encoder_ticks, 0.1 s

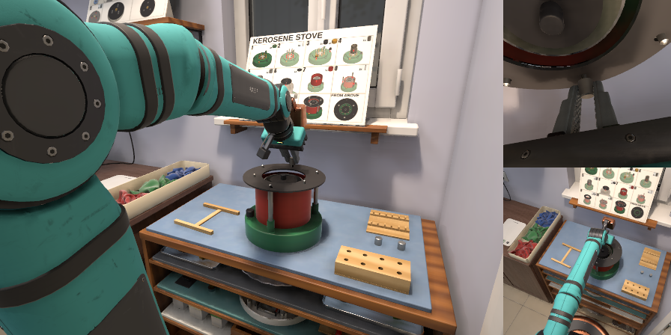R joints -17 -16 117 -8 40 12, 609 151 216, 63 11 -77, -16 99 0, 17. Camera -87 -268 449, 73 61 -31, 63 -78 -3
1851,1864,3375,1960,2503,2184,17

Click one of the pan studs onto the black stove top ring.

1851,1864,3380,1959,2498,2185,8
